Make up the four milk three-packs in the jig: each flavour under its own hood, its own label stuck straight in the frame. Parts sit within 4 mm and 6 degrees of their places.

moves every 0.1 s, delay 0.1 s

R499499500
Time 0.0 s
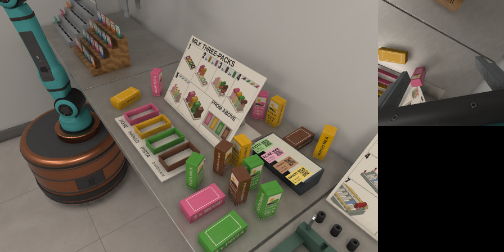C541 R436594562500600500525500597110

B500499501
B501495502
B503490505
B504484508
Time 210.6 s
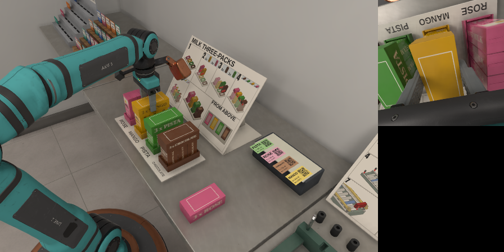C541 R462642451500600500444500583055

R499506499
R499506499
R499505500
R499504500
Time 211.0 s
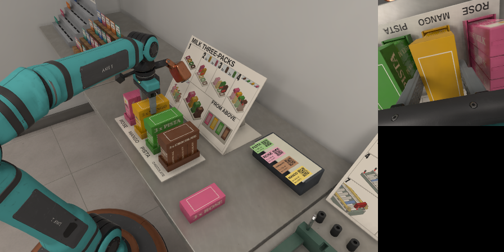C541 R462644451500600500444500583055

R499502500
hold
hold
R499499499
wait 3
R499499500500500500517
hold
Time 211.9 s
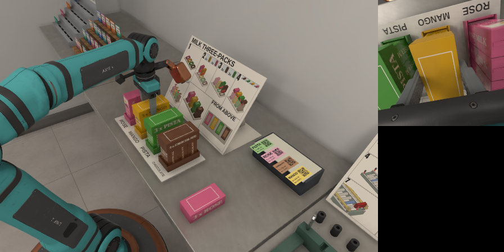C541 R462644451500600500444500583055

hold
hold
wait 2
R500497499
R500491499
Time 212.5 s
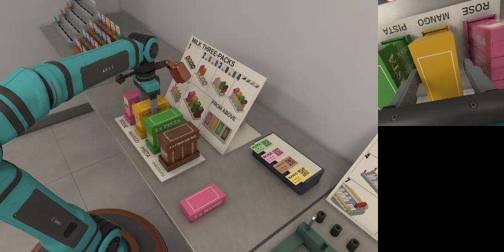C541 R462644451500600500444500583072

R500482499
R499471499
R501465496
R507466485
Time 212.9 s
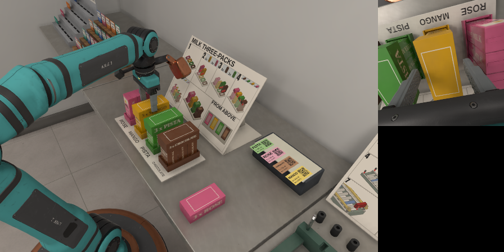C541 R462638451500600500444500583072

R515473471
R522485457
R526494449
R528501444
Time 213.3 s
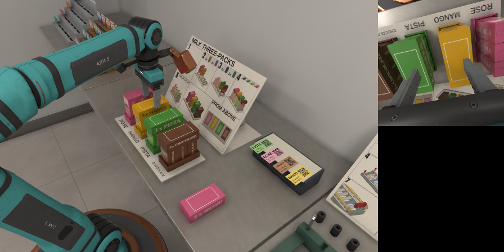C541 R467630441500600500444500583072

R528503442
R528504441
R528504441499501499500
R529504442
